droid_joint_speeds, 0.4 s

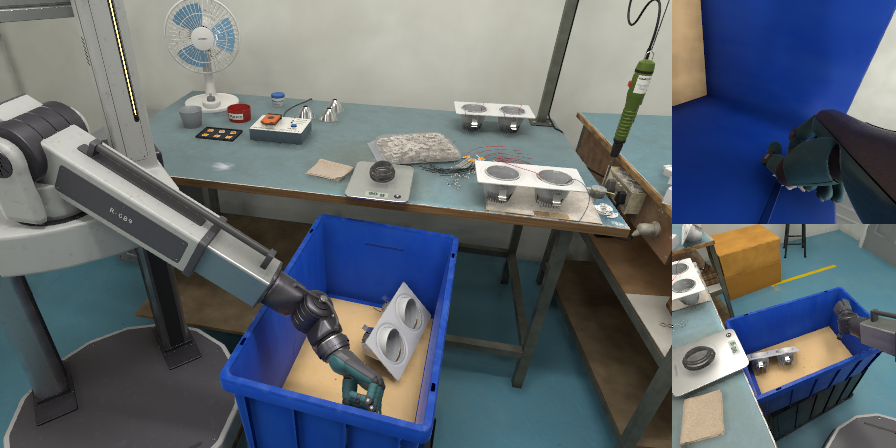R joints -44 59 115 -90 -38 37, 612 340 623, 68 -55 -49, 62 78 -3, 0, tips 37 60 107, 20 37 86, 5 29 73, -8 26 69, -19 28 64. Torso joints 542. Camera 1016 22 1387, -71 46 -54, 54 84 1

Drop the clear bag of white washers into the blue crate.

[0.01, -0.01, 0.002, -0.02, 0.01, 0.01, 1.00, 0.000, 0.000, 0.000, -0.002, 0.002, 0.000, 0.000, 0.000, 0.000, 0.000, 0.000, 0.000, 0.000, 0.000, 0.000, 0.000]
